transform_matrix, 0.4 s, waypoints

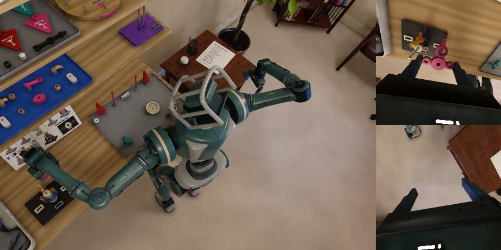R 169 -518 226, 0 0 -100, 98 -17 0, 110. L 235 668 248, 0 -1 -100, 29 -96 1, 74. Base. Camera -331 508 1553, 31 -36 -88, -54 -83 15
right matrix: 0.173 0.985 0.003 0.169 0.985 -0.173 0.001 -0.518 0.001 0.003 -1.000 0.226; gripper: 0.110
left matrix: 0.956 0.294 -0.001 0.235 0.294 -0.956 -0.012 0.668 -0.004 0.011 -1.000 0.248; gripper: 0.074
base: 0.000 0.000 0.000

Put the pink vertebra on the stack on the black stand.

right matrix: 0.172 0.985 0.003 0.169 0.985 -0.172 0.000 -0.518 0.001 0.002 -1.000 0.226
left matrix: 0.963 0.269 0.001 0.211 0.269 -0.963 0.000 0.743 0.001 0.000 -1.000 0.242; gripper: 0.065
